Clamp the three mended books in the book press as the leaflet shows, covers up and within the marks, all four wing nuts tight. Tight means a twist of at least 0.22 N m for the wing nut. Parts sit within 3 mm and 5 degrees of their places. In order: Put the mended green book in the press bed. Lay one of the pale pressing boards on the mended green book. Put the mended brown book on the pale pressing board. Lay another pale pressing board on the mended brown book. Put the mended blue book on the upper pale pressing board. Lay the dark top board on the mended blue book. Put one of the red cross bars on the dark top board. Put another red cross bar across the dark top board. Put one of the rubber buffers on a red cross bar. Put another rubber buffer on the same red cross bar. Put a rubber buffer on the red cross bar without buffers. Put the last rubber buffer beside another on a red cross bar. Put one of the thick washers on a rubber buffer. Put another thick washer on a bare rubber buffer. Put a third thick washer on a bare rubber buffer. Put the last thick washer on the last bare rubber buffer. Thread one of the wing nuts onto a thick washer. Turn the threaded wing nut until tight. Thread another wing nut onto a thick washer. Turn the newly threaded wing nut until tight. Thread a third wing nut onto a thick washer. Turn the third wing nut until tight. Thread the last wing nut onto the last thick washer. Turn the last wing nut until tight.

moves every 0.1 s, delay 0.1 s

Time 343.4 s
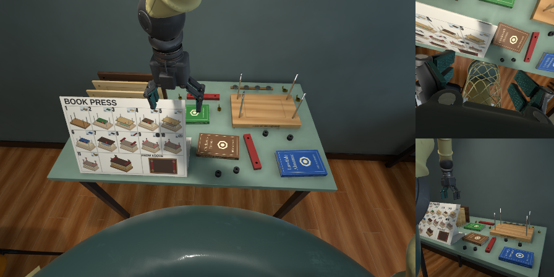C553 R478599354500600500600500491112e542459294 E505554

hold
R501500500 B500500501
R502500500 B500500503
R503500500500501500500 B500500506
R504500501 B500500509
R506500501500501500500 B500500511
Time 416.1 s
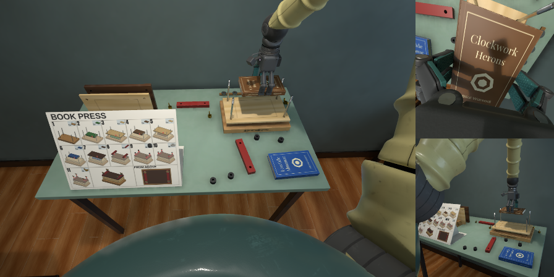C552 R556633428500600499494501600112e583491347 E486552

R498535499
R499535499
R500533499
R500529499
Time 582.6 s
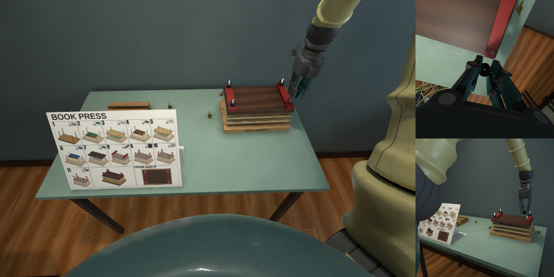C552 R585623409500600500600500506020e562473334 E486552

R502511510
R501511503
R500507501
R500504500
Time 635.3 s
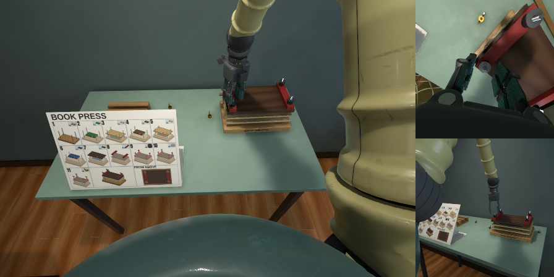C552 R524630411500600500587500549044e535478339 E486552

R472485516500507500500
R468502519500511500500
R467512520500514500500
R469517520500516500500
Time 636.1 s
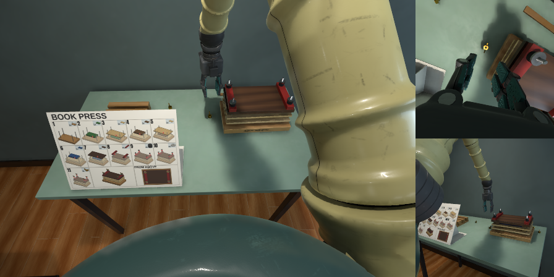C552 R502637425501600499598499519044e514490344 E486552

R497545507501503500500e494531522
R498544507501503500500e495531522
R499542505
R502537503500501500500
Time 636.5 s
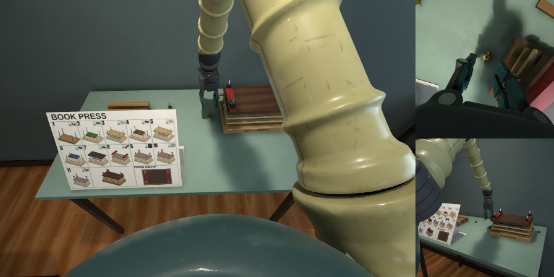C552 R501657428500600500599500514044e511503353 E486552

R502528501
R502519500
R501509499
R500502499
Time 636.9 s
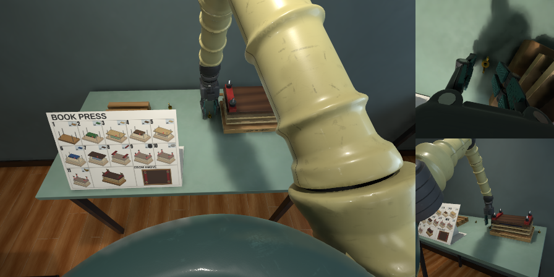C552 R502668429501600499599500514044e510513359 E486552

hold
hold
hold
R500508500500500500495
R501515500500500500491
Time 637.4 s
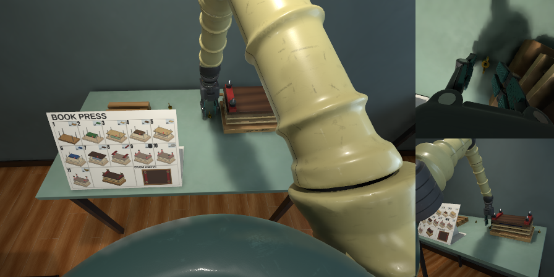C552 R502668429500600500599500514044e510513359 E486552

R501516500
R501512500501500500497
R500508500
R500504500
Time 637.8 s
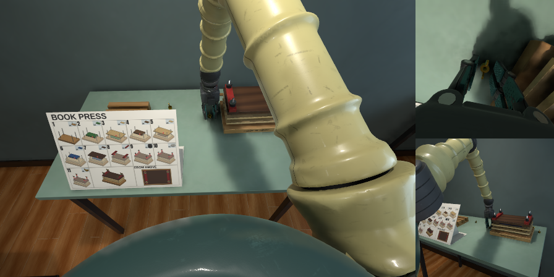C552 R502675429500600500599500514032e510517362 E486552

hold
hold
R500500499500500500496
hold
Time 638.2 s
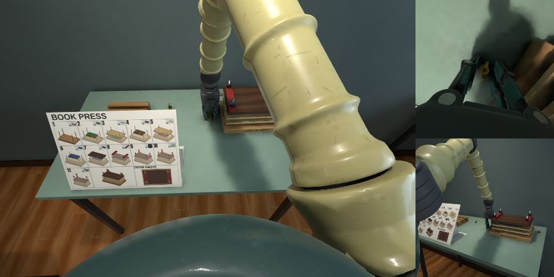C552 R502676429500600500599500514032e510518362 E486552

R499500500500500500472
hold
hold
hold
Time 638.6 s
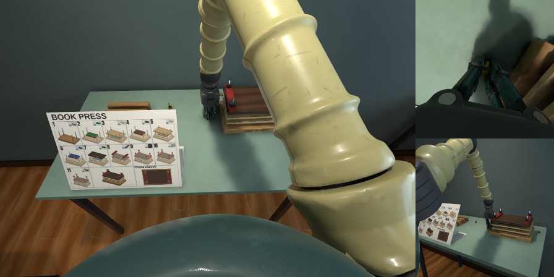C552 R502676429500600500599500514014e510518362 E486552

hold
hold
R500489500
R500477500
R500465499500499500500
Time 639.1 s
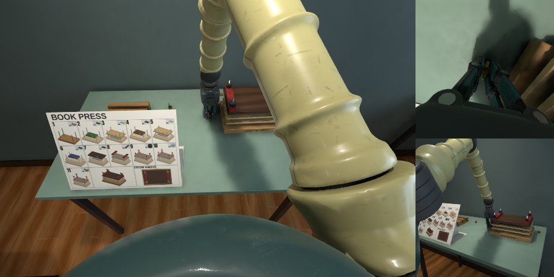C552 R502673429500600500599500514014e510517361 E486552

R500458497
R500454496499498500500
R500453496499497500500
R501455495500497500500
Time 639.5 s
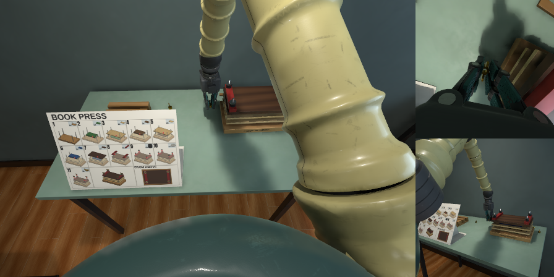C552 R502654428500600500599500516014e512504355 E486552

R502457493500497500500
R504458491499496500500
R508461489499495500500e507473478
R516469487499493500500e513476481
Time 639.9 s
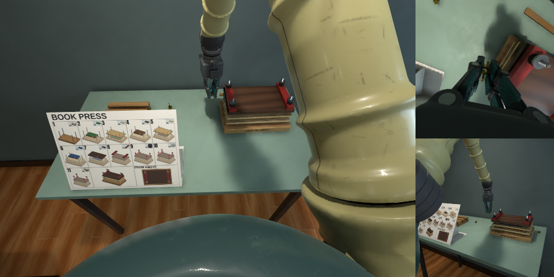C552 R504635425500600501598500522014e515490345 E486552

R524476484499490499500e523477485
R532482481500487500500e530478487
R536486480500487500500e533479488
R532490481499488500500e531484490
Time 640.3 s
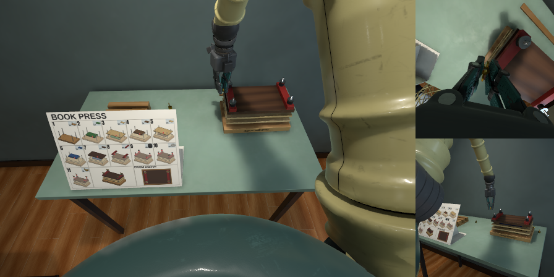C552 R515625417500600501593500538014e525480337 E486552

R527494484499490499500e524489492
R517502490500494499500e514496498
R508508496e505502503
R502510498e499505505
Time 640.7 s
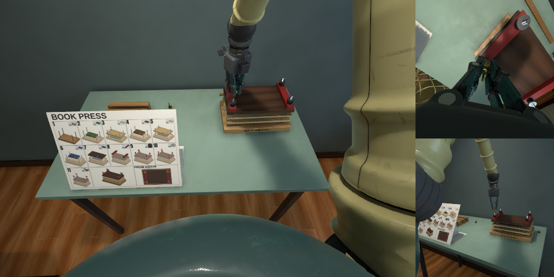C551 R525624412500600501587500549014e536474334 E486552

R499508499e498504505
R499504499e499502503
R499503499e500502502
Re500502501
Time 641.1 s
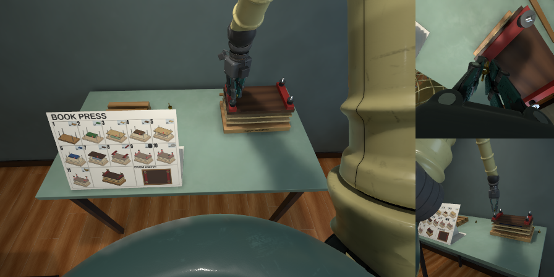C552 R526627411501600500587499549014e536476336 E486552

hold
hold
R500502500
R500504499
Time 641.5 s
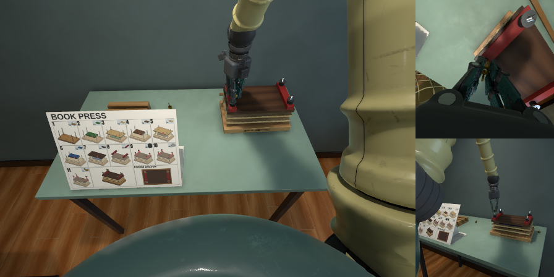C552 R525628411500600500587499549014e536476336 E486552

R500504499
R500503499
R500503499
R499503500
